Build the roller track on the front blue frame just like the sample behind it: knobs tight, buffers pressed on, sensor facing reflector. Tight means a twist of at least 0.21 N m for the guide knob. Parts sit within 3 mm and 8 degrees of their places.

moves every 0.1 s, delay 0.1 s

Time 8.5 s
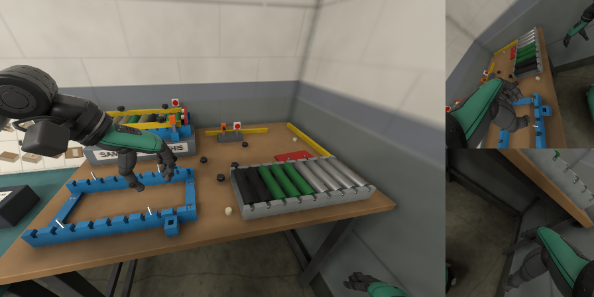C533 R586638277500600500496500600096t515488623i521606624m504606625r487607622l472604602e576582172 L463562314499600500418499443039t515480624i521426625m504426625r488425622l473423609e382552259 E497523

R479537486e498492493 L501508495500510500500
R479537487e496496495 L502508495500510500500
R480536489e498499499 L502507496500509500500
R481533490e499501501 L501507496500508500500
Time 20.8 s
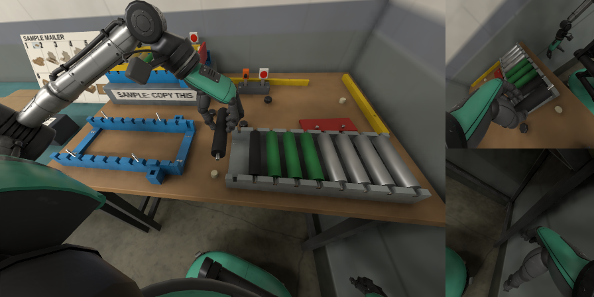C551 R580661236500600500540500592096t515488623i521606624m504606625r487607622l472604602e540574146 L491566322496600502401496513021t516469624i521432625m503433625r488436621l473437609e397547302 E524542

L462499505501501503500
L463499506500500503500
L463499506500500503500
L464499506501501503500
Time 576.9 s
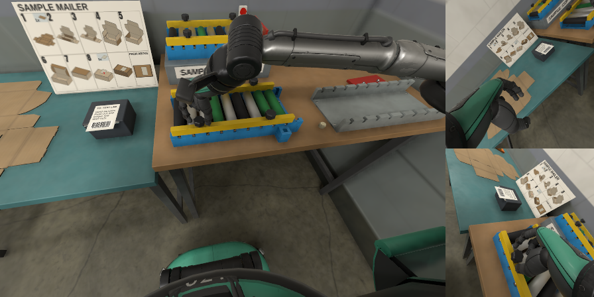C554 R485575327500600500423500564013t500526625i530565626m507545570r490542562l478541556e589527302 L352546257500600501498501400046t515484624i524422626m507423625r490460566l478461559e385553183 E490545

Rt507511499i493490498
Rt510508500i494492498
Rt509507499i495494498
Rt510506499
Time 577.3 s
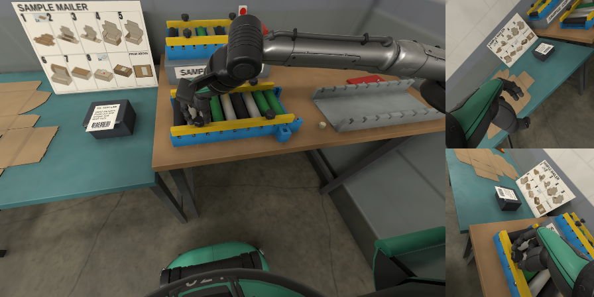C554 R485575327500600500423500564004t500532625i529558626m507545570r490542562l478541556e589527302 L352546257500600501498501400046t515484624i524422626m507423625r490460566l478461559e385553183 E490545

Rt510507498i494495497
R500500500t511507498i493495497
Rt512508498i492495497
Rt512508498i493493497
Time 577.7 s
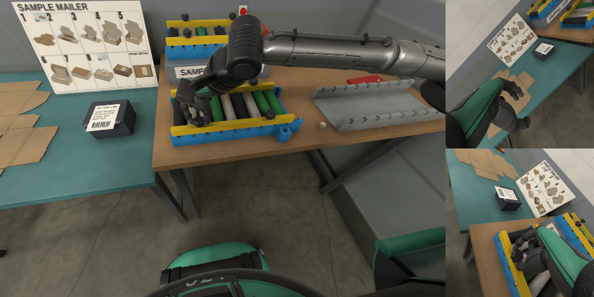C554 R485575327500600500423500564009t504529624i525561625m507545570r490542562l478541556e589527302 L352546257500600501498501400046t515484624i524422626m507423625r490460566l478461559e385553183 E490545

Rt512510497i494492497
Rt510511497
Rt505501500i497500500
Rt503498500i498502500
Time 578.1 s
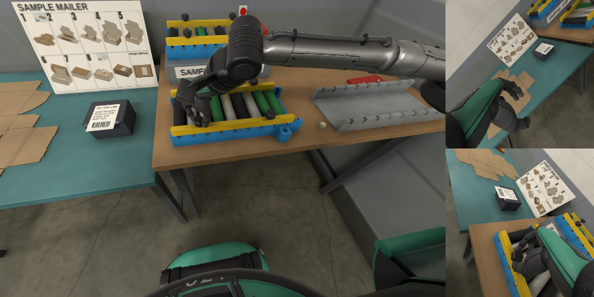C554 R485576327500600500423500564014t514526625i517565625m507545570r490542562l478541556e589527302 L353546257500600501498501400046t515484624i524422626m507423625r490460566l478461559e385553183 E490545

Rt502496500i498504500
Rt499497500i501503500
Rt492499500i508501500
Rt485504500i514497500
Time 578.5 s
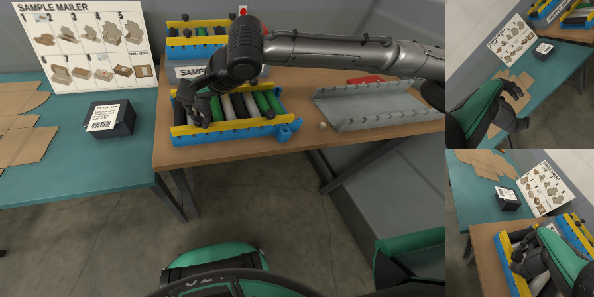C554 R485575327500600500423500564019t516523625i515569626m507545570r490542562l478541556e589527302 L353546257500600501498501400046t515484624i524422626m507423625r490460566l478461559e385553183 E490545

Rt483508500i515493500
Rt489509499i510492499
Rt498509499i502491499
Rt506510499i496490498
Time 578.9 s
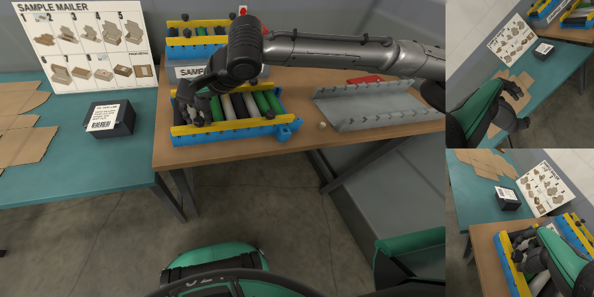C554 R485575327500600500423500564010t498528625i532563626m507545570r490542562l478541556e589527302 L352546257500600501498501400046t515484624i524422626m507423625r490460566l478461559e385553183 E490545

Rt509510499i494490498
Rt510507500i495494498
Rt510506500i495494498
Rt511506500i494495498
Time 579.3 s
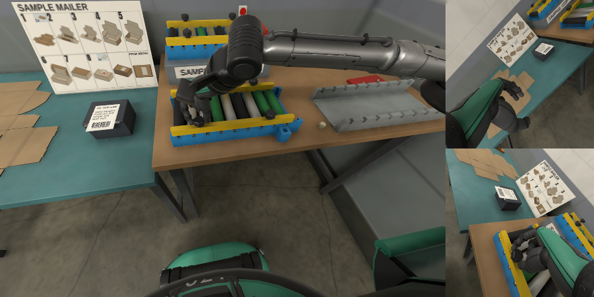C554 R485575327500600500423500564004t500532624i530558625m507545570r490542562l478541556e589527302 L352546257500600501498501400046t515484624i524422626m507423625r490460566l478461559e385553183 E490545

Rt511506499i493495498
Rt512507498i492495497
Rt513508498i493494497
Rt512509497i493492497
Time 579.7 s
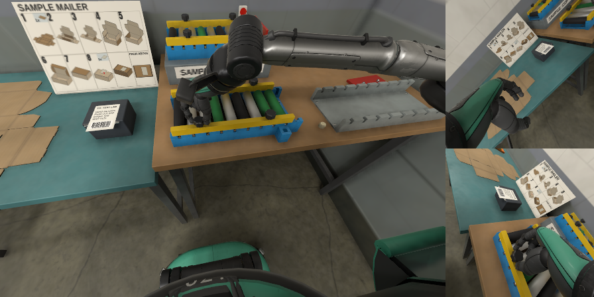C554 R485575327500600500423500564010t505528625i524562626m507545570r490542562l478541556e589527302 L352546257500600501498501400046t515484624i524422626m507423625r490460566l478461559e385553183 E490545

Rt511510497
Rt509511497
Rt504500500i498501500
Rt503497500i499504500
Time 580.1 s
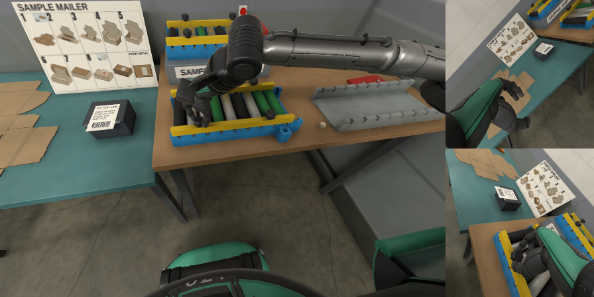C554 R485575327500600500423500564014t514526625i516565626m507545570r490542562l478541556e589527302 L352546257500600501498501400046t515484624i524422626m507423625r490460566l478461559e385553183 E490545

Rt501497500i499504500
Rt495498500i504502500
Rt487501500i511499500
Rt483506500i516494500
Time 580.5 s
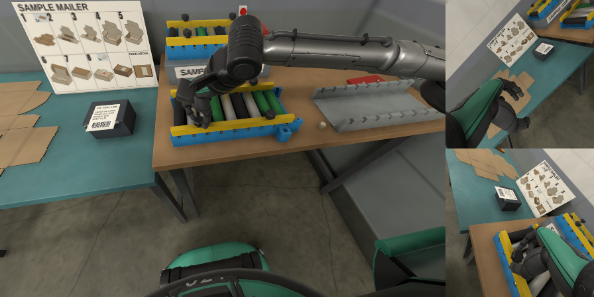C554 R485575327500600500423500564019t515523625i516569626m507545570r490542562l478541556e589527302 L353546257500600501498501400046t515484624i524422626m507423625r490460566l478461559e385553183 E490545

Rt486508499i514492499
Rt495509499i506492499
Rt503510499i497491498
Rt508511500i493490498
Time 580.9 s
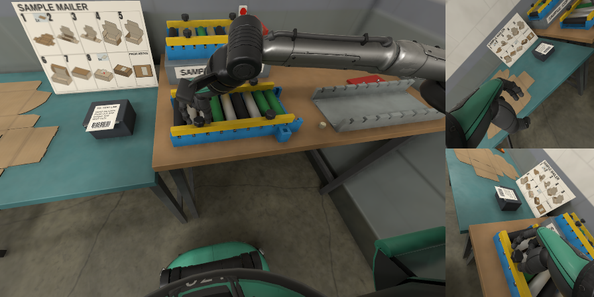C554 R485575327500600500423500564008t498530624i533561625m507545570r490542562l478541556e589527302 L352546257500600501498501400046t515484624i524422626m507423625r490460566l478461559e385553183 E490545

Rt510508500
Rt509507500
Rt510506499i495494498
Rt511506499i494494498
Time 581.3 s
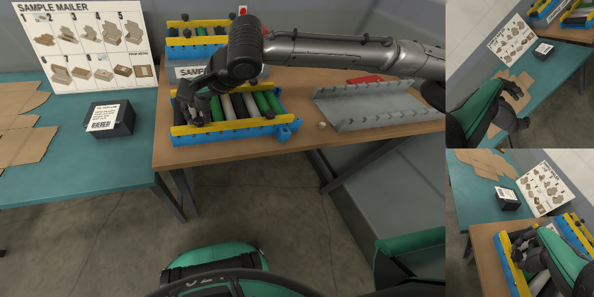C554 R485575327500600500423500564005t500532625i529559625m507545570r490542562l478541556e589527302 L352546257500600501498501400046t515484624i524422626m507423625r490460566l478461559e385553183 E490545

Rt512506498i493495497
Rt512507498i492494497
Rt513509498i493493497
Rt512510497i494492497
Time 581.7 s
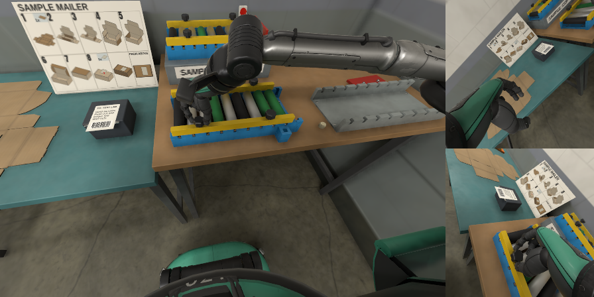C554 R485575327500600500423500564012t506527625i523563626m507545570r490542562l478541556e589527302 L353546257500600501498501400046t515484624i524422626m507423625r490460566l478461559e385553183 E490545

Rt510511497i496491497
Rt505501500i497500500
Rt503498500i498503500
Rt502496500i499504500
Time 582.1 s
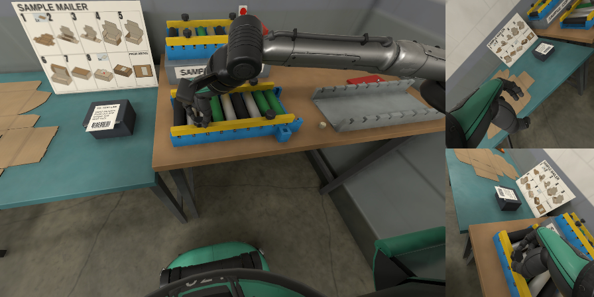C554 R485575327500600500423500564015t515525625i515566626m507545570r490542562l478541556e589527302 L352546257500600501498501400046t515484624i524422626m507423625r490460566l478461559e385553183 E490545

Rt498497499i502503499
Rt490500500i509500500
Rt484505500i515496500
Rt484508500i515492500
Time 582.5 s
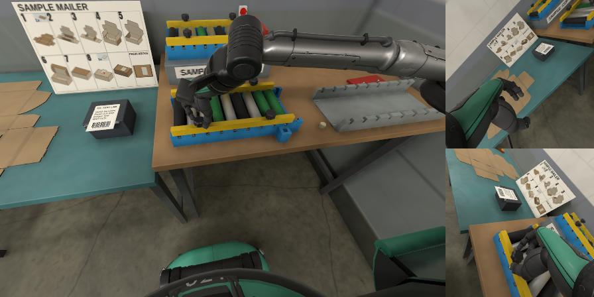C554 R485575327500600500423500564020t513522624i518569625m507545570r490542562l478541556e589527302 L353546257500600501498501400046t515484624i524422626m507423625r490460566l478461559e385553183 E490545

Rt491509500i509492500
Rt500509500i500491499
R500500500t507511499i495490498
Rt508511499i493490497
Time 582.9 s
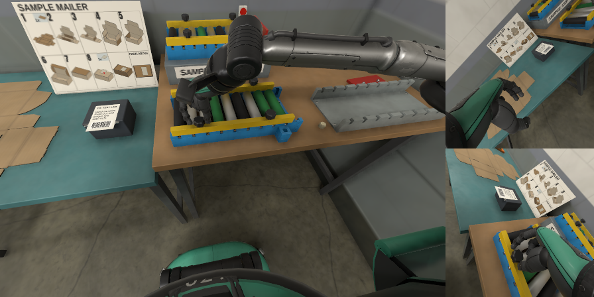C554 R485575327500600500423500564007t498531625i532560626m507545570r490542562l478541556e589527302 L352546257500600501498501400046t515484624i524422626m507423625r490460566l478461559e385553183 E490545

Rt509507499i495494498
Rt510506500i495494498
Rt511506499i494495498
Rt512506498i493495497
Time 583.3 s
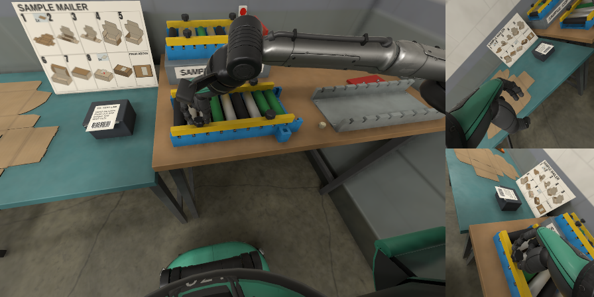C554 R485575327500600500423500564006t500531625i529559625m507545570r490542562l478541556e589527302 L352546257500600501498501400046t515484624i524422626m507423625r490460566l478461559e385553183 E490545

Rt513507498i493494497
Rt512508498i493493497
Rt511510497i493492497
Rt510511497
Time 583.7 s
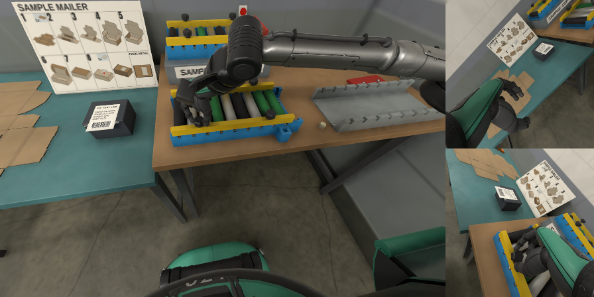C554 R485576327500600500423500564013t508526625i522563626m507545570r490542562l478541556e589527302 L353546257500600501498501400046t515484624i524422626m507423625r490460566l478461559e385553183 E490545

Rt508512497
Rt504500500i499502500
Rt502497499i499505500
Rt500497500i500504500
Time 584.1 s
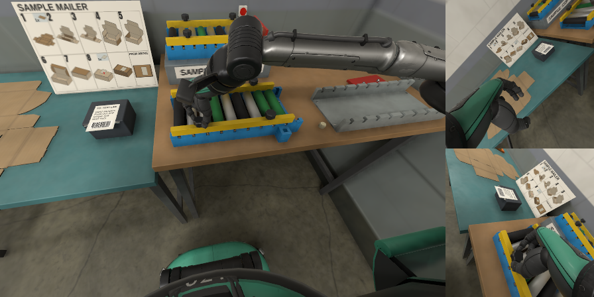C554 R485576327500600500423500564015t516525625i515566625m507545570r490542562l478541556e589527302 L352546257500600501498501400046t515484624i524422626m507423625r490460566l478461559e385553183 E490545

Rt494498500i506502500
Rt486502500i513497500
Rt483507500i516493500
Rt487509500i511492500
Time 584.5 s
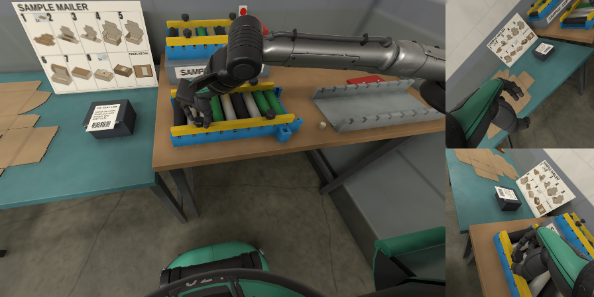C554 R485575327500600500423500564019t510523625i522569626m507545570r490542562l478541556e589527302 L353546257500600501498501400046t515484624i524422626m507423625r490460566l478461559e385553183 E490545

Rt496509500i503492500
Rt504510499i496490498
Rt509511499i494489497
Rt510507500i495493498
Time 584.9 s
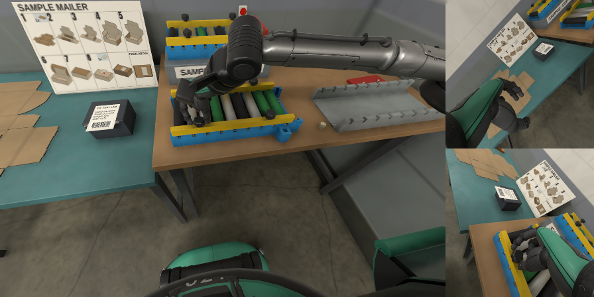C554 R485576327500600500423500564005t498531625i531558625m507545570r490542562l478541556e589527302 L352546257500600501498501400046t515484624i524422626m507423625r490460566l478461559e385553183 E490545

Rt510506500i495494498
Rt510506500i494495498
Rt511506498i494495497
Rt512507498i493494497
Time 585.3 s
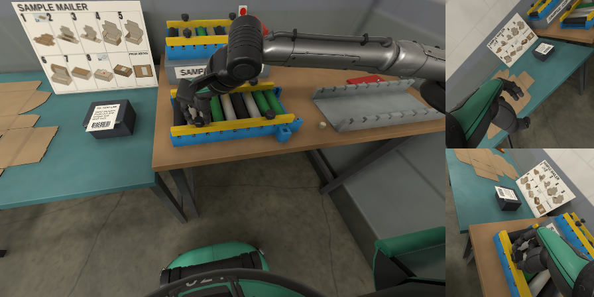C554 R485575327500600500423500564007t501530625i528559626m507545570r490542562l478541556e589527302 L352546257500600501498501400046t515484624i524422626m507423625r490460566l478461559e385553183 E490545

Rt513508498i493494497
Rt513509497i493493497
Rt511510497i494492497
Rt510511497
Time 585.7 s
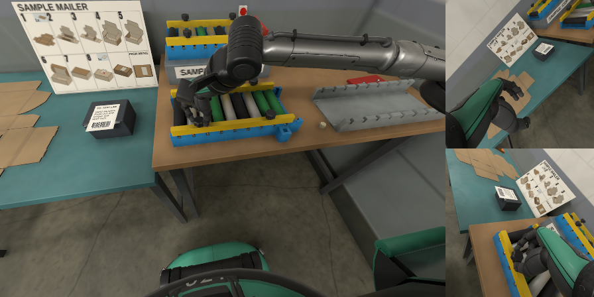C554 R485576327500600500423500564013t510526625i520564626m507545570r490542562l478541556e589527302 L352546257500600501498501400046t515484624i524422626m507423625r490460566l478461559e385553183 E490545

Rt505500500i498501500
Rt503497500i499504500
Rt501497500i499504500
Rt496498500i503503500
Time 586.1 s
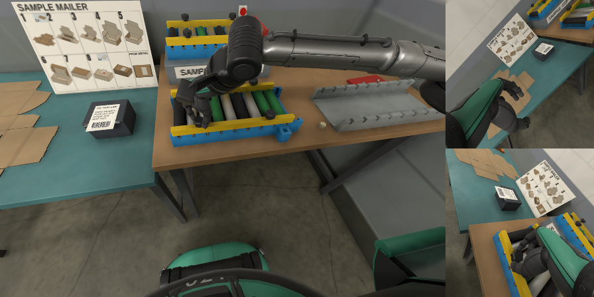C554 R485576327500600500423500564017t516524625i515567626m507545570r490542562l478541556e589527302 L352546257500600501498501400046t515484624i524422626m507423625r490460566l478461559e385553183 E490545

Rt488501500i510499500
Rt484505500i516495500
Rt485508500i515492500
Rt493509500i507492500
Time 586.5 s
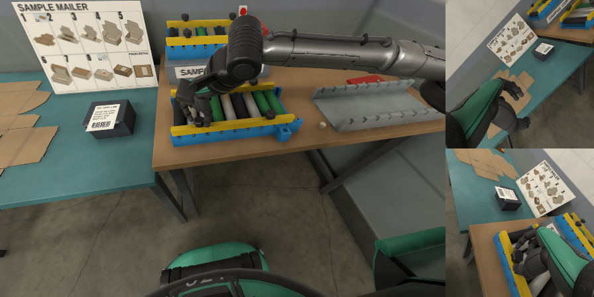C554 R485575327500600500423500564017t506524625i525568626m507545570r490542562l478541556e589527302 L353546257500600501498501400046t515484624i524422626m507423625r490460566l478461559e385553183 E490545

Rt502510499i499491499
Rt508511499i494489498
Rt510508500i494492498
hold
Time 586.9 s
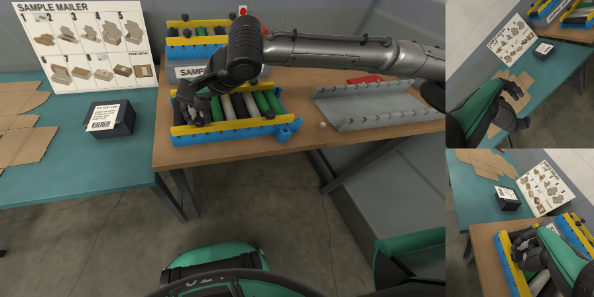C554 R486576327500600500423500564004t499532625i531558625m507545570r490542562l478541556e589527302 L352546257500600501498501400046t515484624i524422626m507423625r490460566l478461559e385553183 E490545

Rt510506499i495494497
Rt511506498i494495497
Rt512507498i493495497
Rt512507498i492494497
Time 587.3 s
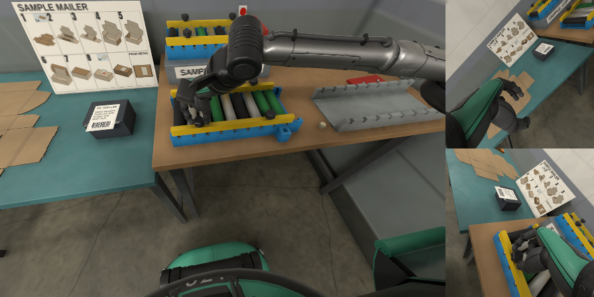C554 R485576327500600500423500564007t502530625i528560625m507545570r490542562l478541556e589527302 L352546257500600501498501400046t515484624i524422626m507423625r490460566l478461559e385553183 E490545

Rt512509498i493493498
Rt511510497i493492497
Rt510511497
Rt505501500i496500500
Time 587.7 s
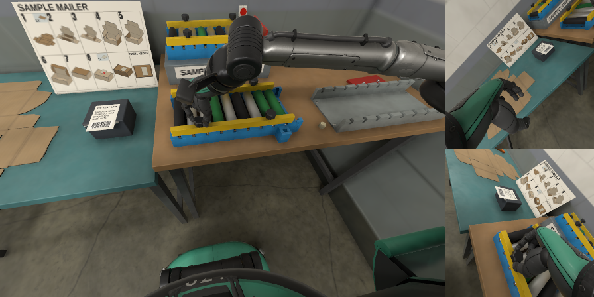C554 R485576327500600500423500564014t511526625i519564626m507545570r490542562l478541556e589527302 L352546257500600501498501400046t515484624i524422626m507423625r490460566l478461559e385553183 E490545

Rt503498500i498502500
Rt502496500i499504500
Rt499497499i501503499
Rt492499500i508501500
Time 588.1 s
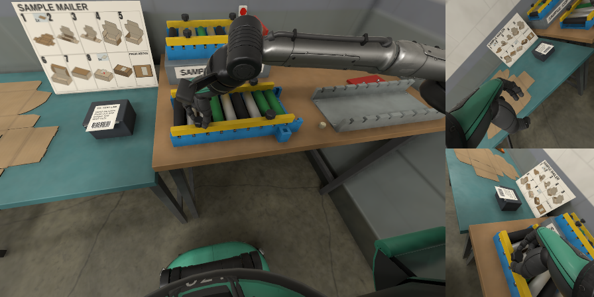C554 R485575327500600500423500564018t516524625i515567626m507545570r490542562l478541556e589527302 L352546257500600501498501400046t515484624i524422626m507423625r490460566l478461559e385553183 E490545

Rt485504500i514497500
Rt484508500i516493500
Rt489509500i510492500
Rt498509499i502491499
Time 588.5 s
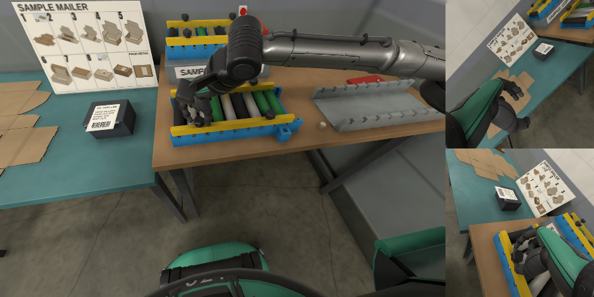C554 R485576327500600500423500564015t502525625i529566626m507545570r490542562l478541556e589527302 L352546257500600501498501400046t515484624i524422626m507423625r490460566l478461559e385553183 E490545

Rt505511499i495490498
Rt509511499i494490497
Rt510507500i495493498
Ri495494498
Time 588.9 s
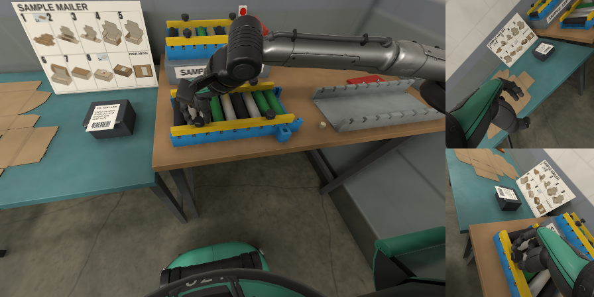C554 R485576327500600500423500564004t499532624i530558625m507545570r490542562l478541556e589527302 L352546257500600501498501400046t515484624i524422626m507423625r490460566l478461559e385553183 E490545

Rt511506499i494494498
Rt511506498i493495497
Rt513507498i493494497
Rt513508498i493494497
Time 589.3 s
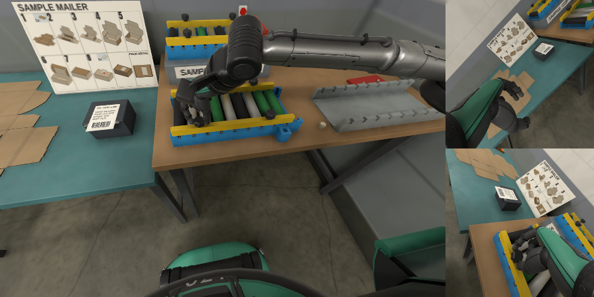C554 R485575327500600500423500564009t503529625i527561626m507545570r490542562l478541556e589527302 L353546257500600501498501400046t515484624i524422626m507423625r490460566l478461559e385553183 E490545

Rt512509497i493492497
Rt511511497i494491497
hold
Rt504500500i498501500
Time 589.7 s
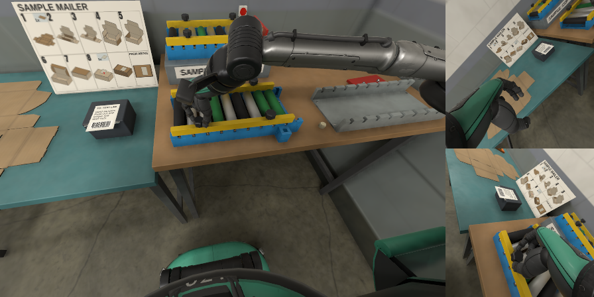C554 R485576327500600500423500564014t513525625i517565626m507545570r490542562l478541556e589527302 L352546257500600501498501400046t515484624i524422626m507423625r490460566l478461559e385553183 E490545

Rt502497500i499504500
Rt501497500i500504500
Rt495498500i505502500
R500500500t487502500i511499500
